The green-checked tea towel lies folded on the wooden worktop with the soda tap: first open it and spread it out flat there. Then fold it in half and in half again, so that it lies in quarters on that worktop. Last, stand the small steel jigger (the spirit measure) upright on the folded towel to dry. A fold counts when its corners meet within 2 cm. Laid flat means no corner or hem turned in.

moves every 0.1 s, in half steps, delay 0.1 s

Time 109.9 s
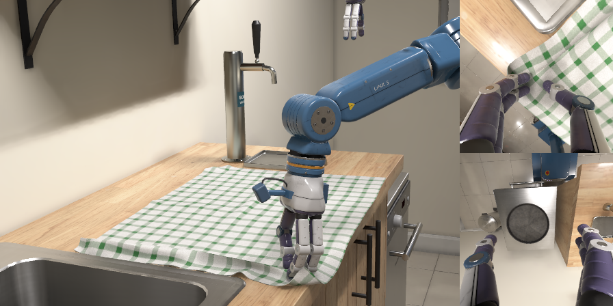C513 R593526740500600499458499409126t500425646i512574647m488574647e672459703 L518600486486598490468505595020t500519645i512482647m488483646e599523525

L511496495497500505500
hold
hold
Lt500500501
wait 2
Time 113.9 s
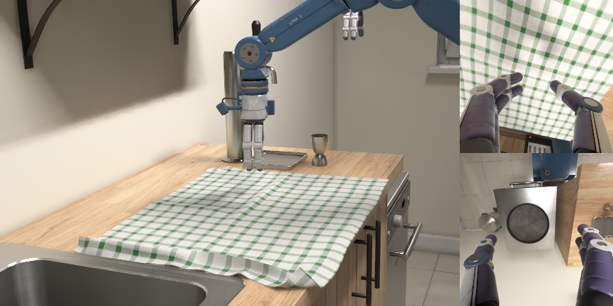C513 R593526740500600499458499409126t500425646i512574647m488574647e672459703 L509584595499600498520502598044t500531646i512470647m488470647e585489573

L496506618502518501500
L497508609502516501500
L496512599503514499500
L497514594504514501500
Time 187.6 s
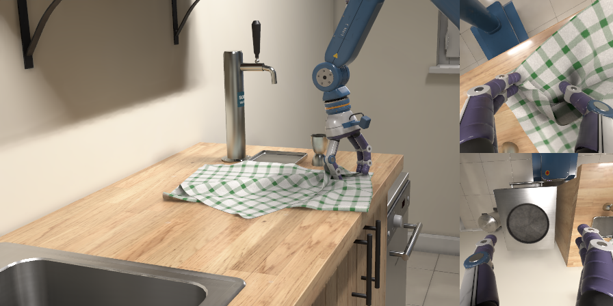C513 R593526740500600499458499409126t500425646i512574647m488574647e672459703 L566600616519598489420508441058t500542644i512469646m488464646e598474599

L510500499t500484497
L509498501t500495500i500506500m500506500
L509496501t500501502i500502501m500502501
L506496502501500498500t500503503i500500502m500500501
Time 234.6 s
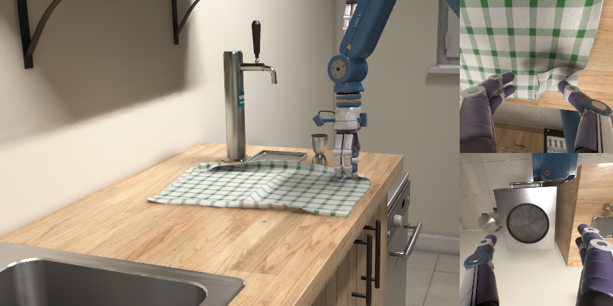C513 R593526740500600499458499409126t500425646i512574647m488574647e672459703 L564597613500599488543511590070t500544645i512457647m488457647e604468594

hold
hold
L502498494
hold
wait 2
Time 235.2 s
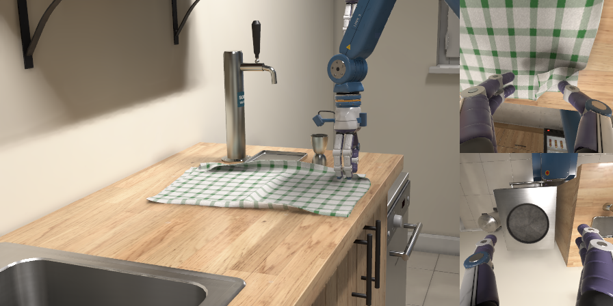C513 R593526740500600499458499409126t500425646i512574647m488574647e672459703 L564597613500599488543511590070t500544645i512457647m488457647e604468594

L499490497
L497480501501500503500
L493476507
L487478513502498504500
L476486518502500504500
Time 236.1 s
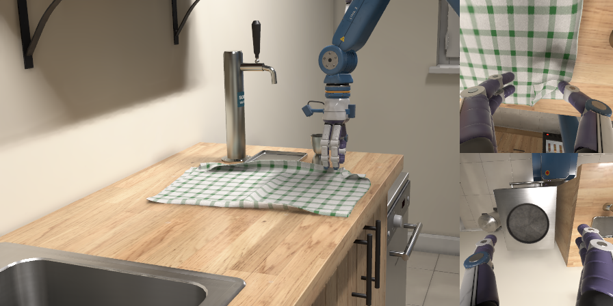C513 R593526740500600499458499409126t500425646i512574647m488574647e672459703 L557592619496599490542511590070t500544645i512457647m488457647e606468600

L489520509502500501500
L494520506
L497516501
L500510500
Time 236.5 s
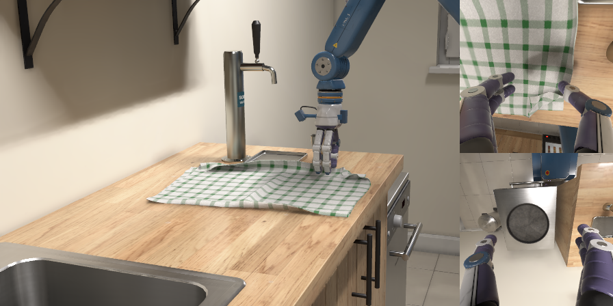C513 R593526740500600499458499409126t500425646i512574647m488574647e672459703 L553596622496599490542510590070t500544645i512457647m488457647e603471604

hold
hold
hold
hold
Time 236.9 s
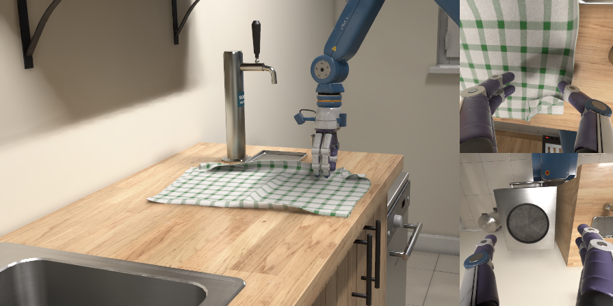C513 R593526740500600499458499409126t500425646i512574647m488574647e672459703 L553598622496599491542510590070t500544645i512457647m488457647e602472604

L507500497
L511500498
L514502497
L517502497
L516502494
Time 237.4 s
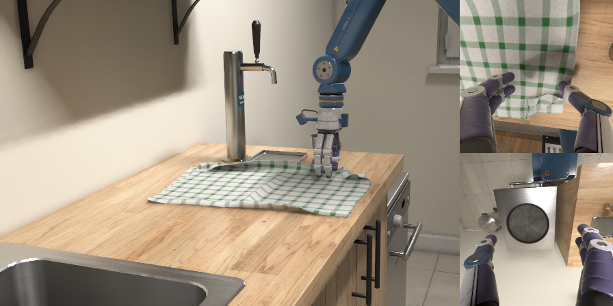C513 R593526740500600499458499409126t500425646i512574647m488574647e672459703 L554598622496599491542510590070t500544645i512457647m488457647e602472605

L517500492
L517498490
L517498490
L514498490
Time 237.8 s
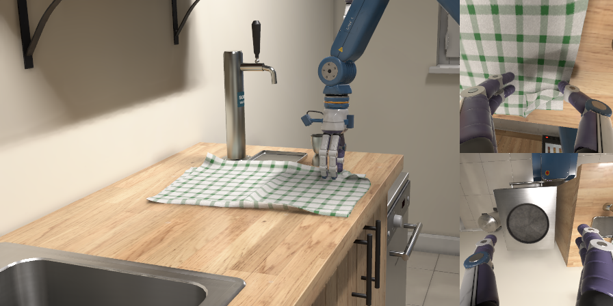C513 R593526740500600499458499409126t500425646i512574647m488574647e672459703 L558599621496599491542510590070t500544645i512457647m488457647e603471605

L515498488
L514498486498500499500
L513498485
L513498485498500496500
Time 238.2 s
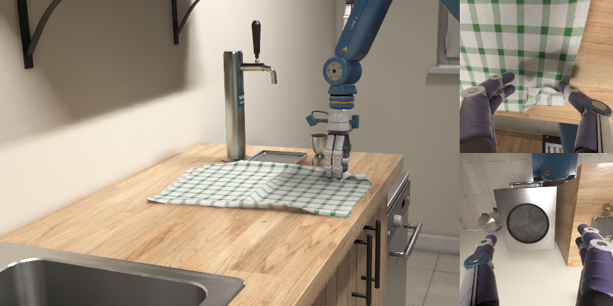C513 R593526740500600499458499409126t500425646i512574647m488574647e672459703 L560599619496599491542510590070t500544645i512457647m488457647e604470603

L513498485
L512498482
L511498481498500499500
L511498481
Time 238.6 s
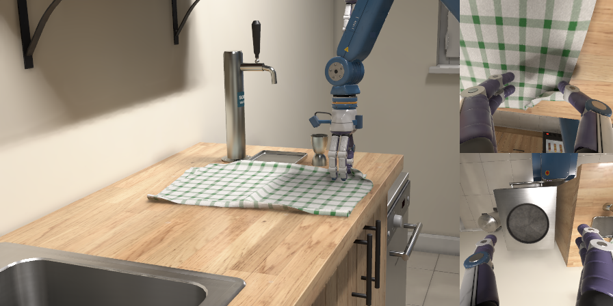C513 R593526740500600499458499409126t500425646i512574647m488574647e672459703 L562599617498599490543510590070t500544645i512457647m488457647e604470600

L511498481498498499500
L511498481497498498500
L511498481
L511498481
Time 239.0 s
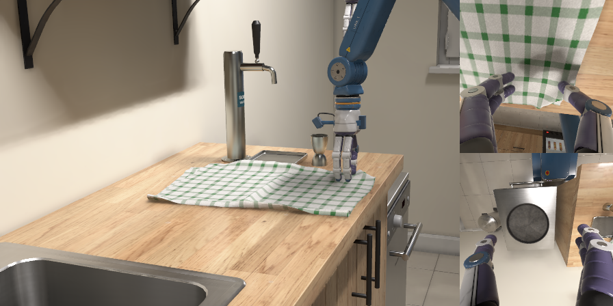C513 R593526740500600499458499409126t500425646i512574647m488574647e672459703 L564598614499599489542511590070t500544645i512457647m488457647e603469596

L510498482498500499500
hold
hold
hold
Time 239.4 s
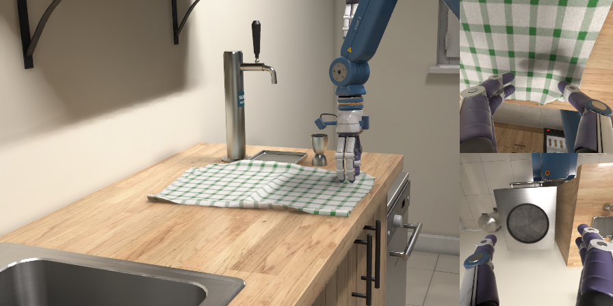C513 R593526740500600499458499409126t500425646i512574647m488574647e672459703 L565598611500599488542511590070t500544645i512457647m488457647e603469593

L494496498502500504500
L483492500503500507500
L469492503504500508500
L457494510
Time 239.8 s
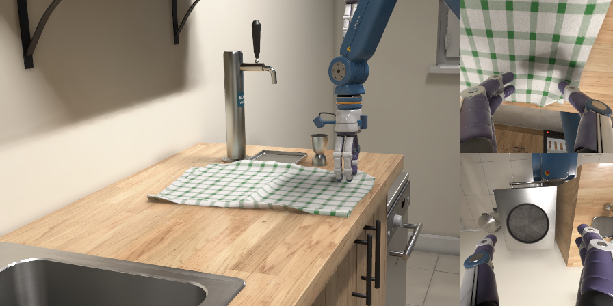C513 R593526740500600499458499409126t500425646i512574647m488574647e672459703 L563598612498599489542511590070t500544645i512457647m488457647e603469592

L447496517502500504500
L445498521
L445498521
L449500519
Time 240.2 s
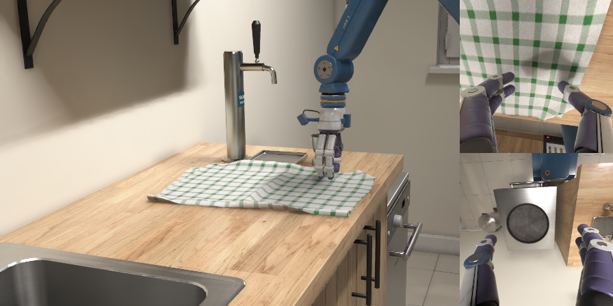C513 R593526740500600499458499409126t500425646i512574647m488574647e672459703 L553597616496599490542510590070t500544645i512457647m488457647e600472595

L453500516
L456502516
L458502515
L461502515
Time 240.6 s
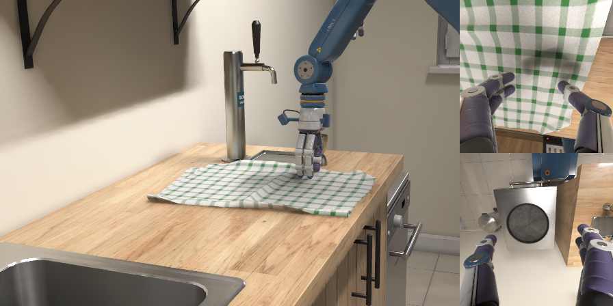C513 R593526740500600499458499409126t500425646i512574647m488574647e672459703 L542597621496599490542510590070t500544645i512457647m488457647e595476600

L464502514
L465500513
L469500510
L474500509
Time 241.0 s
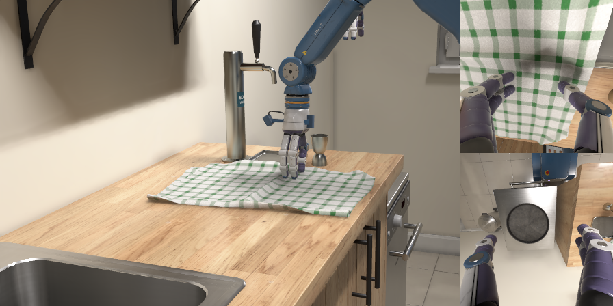C513 R593526740500600499458499409126t500425646i512574647m488574647e672459703 L533598624496599490542510590070t500544645i512457647m488457647e592481603

L477498509
L477498509
L477496509
L478498507
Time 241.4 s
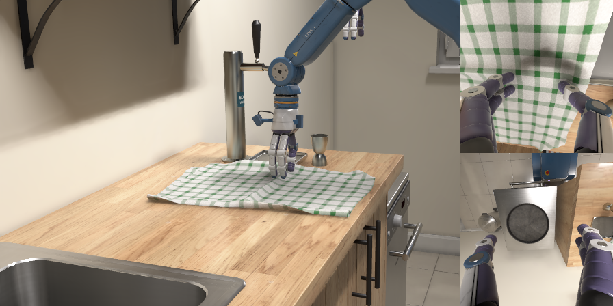C513 R593526740500600499458499409126t500425646i512574647m488574647e672459703 L527598627496599491542510590070t500544645i512457647m488457647e589485606

L478498507
L478498507
L477498509
L477498509
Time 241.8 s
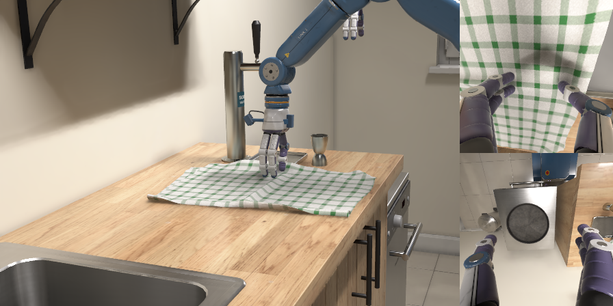C513 R593526740500600499458499409126t500425646i512574647m488574647e672459703 L522598629496599491542510590070t500544645i512457647m488457647e587488607

L478498507
L478496507
L478498507
L478498507
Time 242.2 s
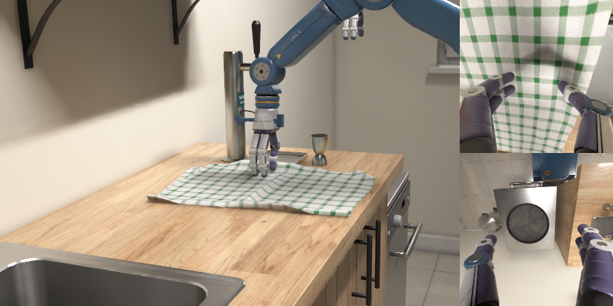C513 R593526740500600499458499409126t500425646i512574647m488574647e672459703 L516598631496599491542510590070t500544645i512457647m488457647e585492609

L479498505
L479498505500500500500
L479498505
L479498505
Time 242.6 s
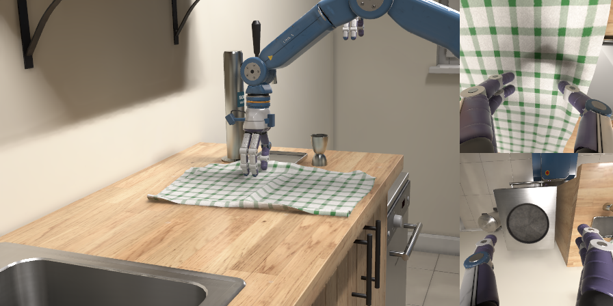C513 R593526740500600499458499409126t500425646i512574647m488574647e672459703 L511598633496599491542510590070t500544645i512457647m488457647e582497610

L481498507
L485502504500500500500
L489504502498500499500
L490504501
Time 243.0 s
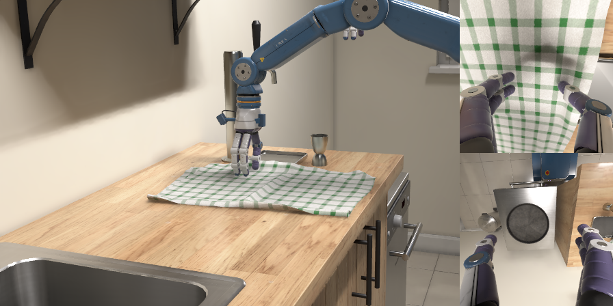C513 R593526740500600499458499409126t500425646i512574647m488574647e672459703 L506599635496599491542510590070t500544645i512457647m488457647e580503612

L494508501
L498512499499500497500
L502514497498500499500
L505516496500500500500
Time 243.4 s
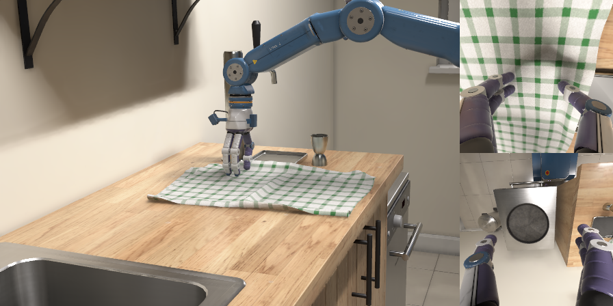C513 R593526740500600499458499409126t500425646i512574647m488574647e672459703 L500599637496599491542510590070t500544645i512457647m488457647e578510613

L507516497501500503500
L508516496501500506500
L511516495500500507500
L516516494499500504500
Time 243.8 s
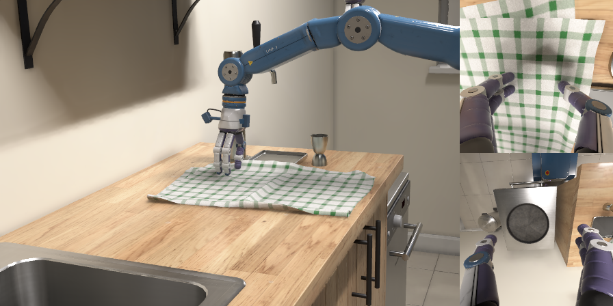C513 R593526740500600499458499409126t500425646i512574647m488574647e672459703 L495599639490599492542511590070t500544645i512457647m488457647e577514614

L523518491500500500500
hold
L531518487
hold
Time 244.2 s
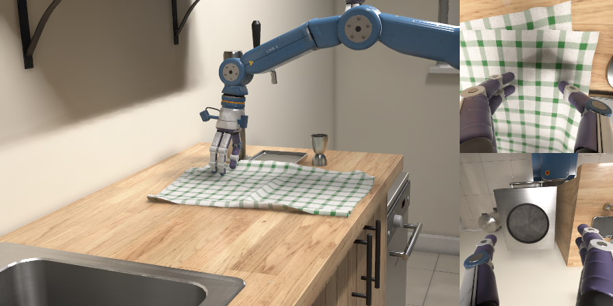C513 R593526740500600499458499409126t500425646i512574647m488574647e672459703 L492598640485599494541512590070t500544645i512457647m488457647e577513614

hold
hold
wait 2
L538522487
hold
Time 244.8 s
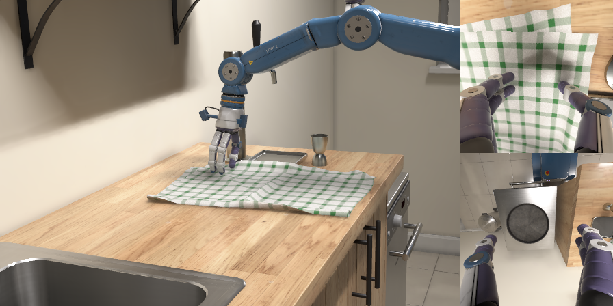C513 R593526740500600499458499409126t500425646i512574647m488574647e672459703 L492598640485599494541512590070t500544645i512457647m488457647e577513614

hold
hold
L533506484
L529494479497498493500
L518490466501494498500
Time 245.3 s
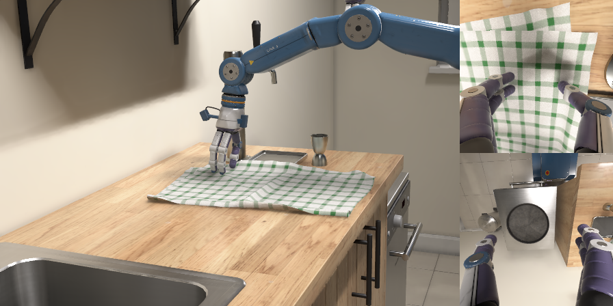C513 R593526740500600499458499409126t500425646i512574647m488574647e672459703 L492597640485599494541512590070t500544645i512457647m488457647e577513614

L507496454503490502500
L493504439507484507500
L479512428509480511500
L470518422512478515500
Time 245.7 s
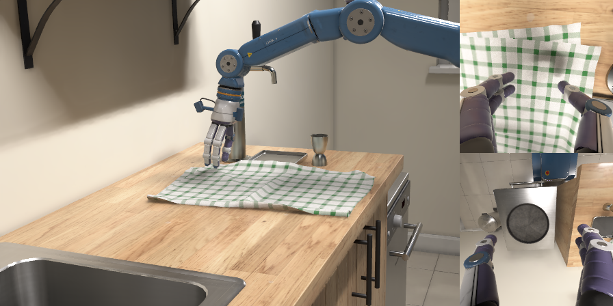C513 R593526740500600499458499409126t500425646i512574647m488574647e672459703 L487592634479598497534510594070t500544645i512457647m488457647e577509609

L467514424513478516500
L467512427515478517500
L471512432513480516500
L482518444511484512500
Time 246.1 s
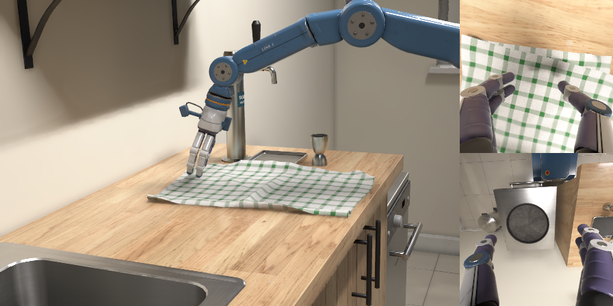C513 R593526740500600499458499409126t500425646i512574647m488574647e672459703 L475593620467594503518503598070t500544645i512457647m488457647e574510599

L494522462507490507500
L507528478502494504500
L516534487
L523532491
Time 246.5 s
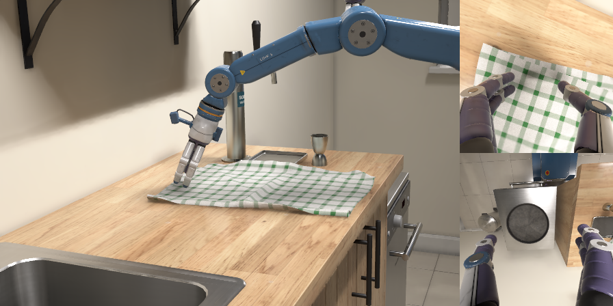C513 R593526740500600499458499409126t500425646i512574647m488574647e672459703 L468596612459591506510498599070t500544645i512457647m488457647e572514594

L526530491498500499500
L527522492
hold
hold
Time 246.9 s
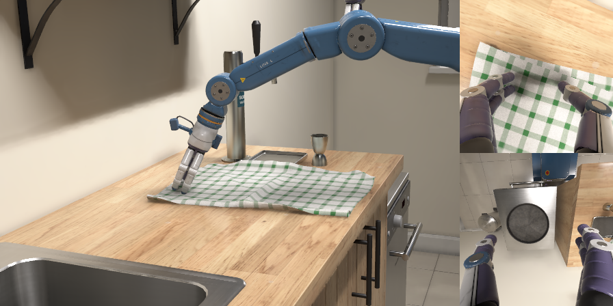C513 R593526740500600499458499409126t500425646i512574647m488574647e672459703 L467599611457590506510498600070t500544645i512457647m488457647e572516594

hold
hold
L527516492
L525516488499500497500
L523516484500498500500
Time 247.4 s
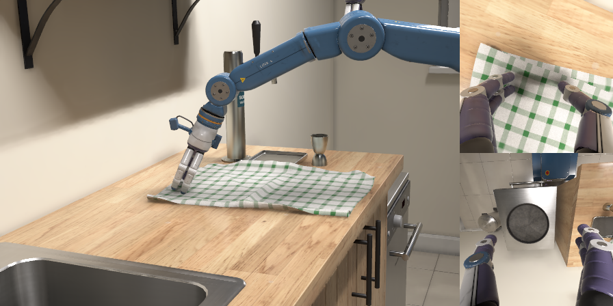C513 R593526740500600499458499409126t500425646i512574647m488574647e672459703 L467599611457590506510498600070t500544645i512457647m488457647e572516594

L520514482499498502500
L518514481
L516514480499500502500
L516514480499500502500
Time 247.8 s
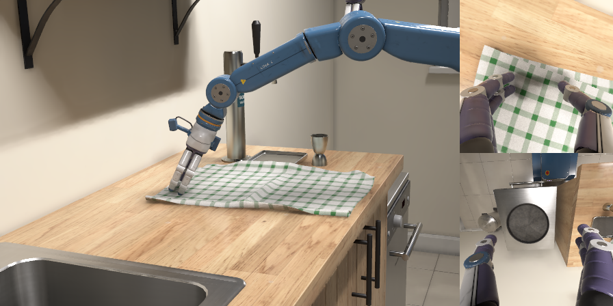C513 R593526740500600499458499409126t500425646i512574647m488574647e672459703 L465599609454589506509498600069t500544645i512457647m488457647e572517593

L516514477499500502500
L515514478499498502500
L515512478499498502500
L515512478499498502500m500498500
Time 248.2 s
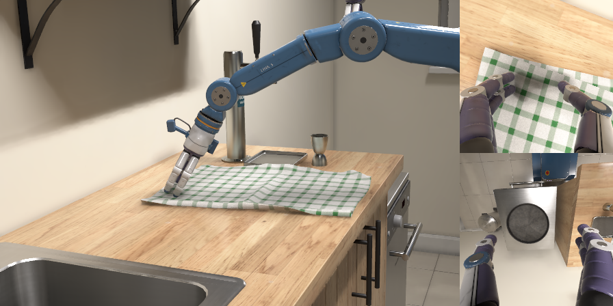C513 R593526740500600499458499409126t500425646i512574647m488574647e672459703 L463599606450587505509499600069t500544645i512457647m488458646e571517591

L513512480501500503500
L515512481501500503500
L518512483
L521512487498498499500
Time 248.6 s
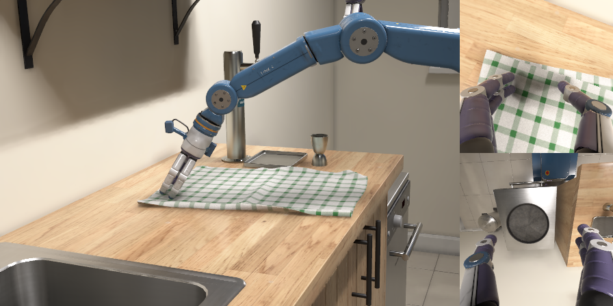C513 R593526740500600499458499409126t500425646i512574647m488574647e672459703 L461599603447585506509499600070t500544645i512457647m488457646e571518590

Lm500498501
hold
hold
hold
L523502494t500488500i500512500m500511500
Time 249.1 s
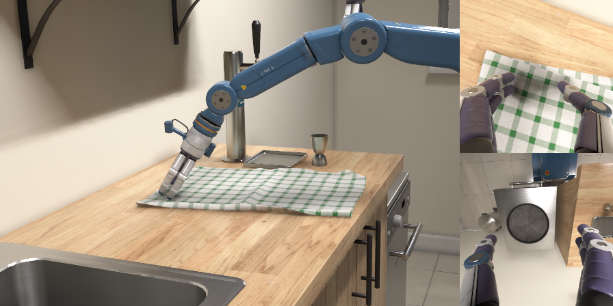C513 R593526740500600499458499409126t500425646i512574647m488574647e672459703 L461599602446584505509499600070t500544645i512457647m488456647e571518589

L523492494
L526486491498502496500t500488500i500512500m500511499
L528484487498504496500t500489500i500512500m500512499
L528492480496506495500t500497499i500502499m500503499
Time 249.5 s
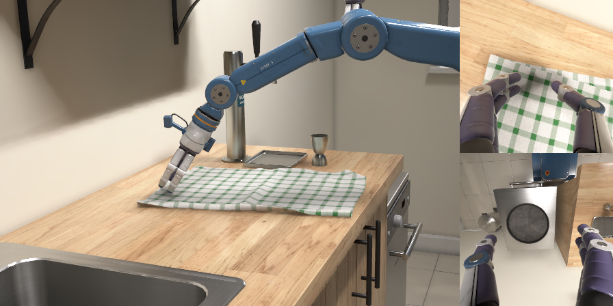C513 R593526740500600499458499409126t500425646i512574647m488574647e672459703 L461595602446584506510500599047t500532646i512469647m488467647e572516589

L527500475496508495500t500489497i500508498m500509498
L527506470494512494500t500497500i500503500m500505500
L528506469494512494500m500504501
L528504469494512494500t500500501m500500501
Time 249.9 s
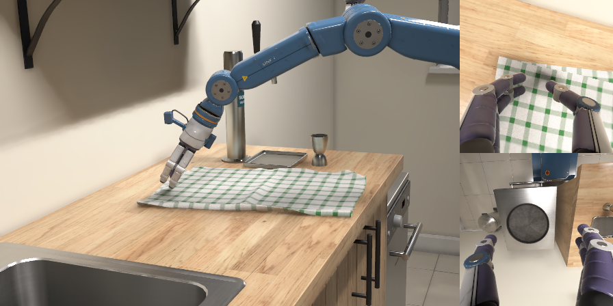C513 R593526740500600499458499409126t500425646i512574647m488574647e672459703 L462593597448585507518502598031t500524644i512476646m488475646e572513586

L528502469494512494500t500490497i500507498m500507498
L527502467494512494500t500497499i500502499m500503499
L526502469493512496500t500502501i500499501m500500501
L524502468493512496500m500497501
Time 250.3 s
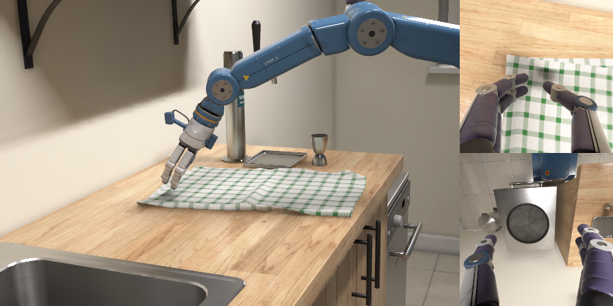C513 R593526740500600499458499409126t500425646i512574647m488574647e672459703 L464592592451587509527505596023t500519644i512479645m488479645e573513582

L525502466493514496500i500498501m500498501
L524500468493514496500
L524500468495512497500
L526498469495512497500
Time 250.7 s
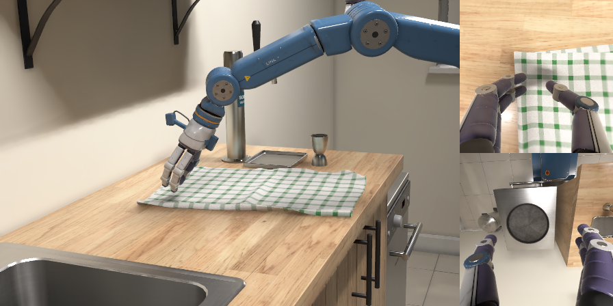C513 R593526740500600499458499409126t500425646i512574647m488574647e672459703 L465592586454588510537509592030t500524645i512477647m488476647e573513578

L526498469495512497500
L522496471495510497500
L520498477495506497500
L517498485
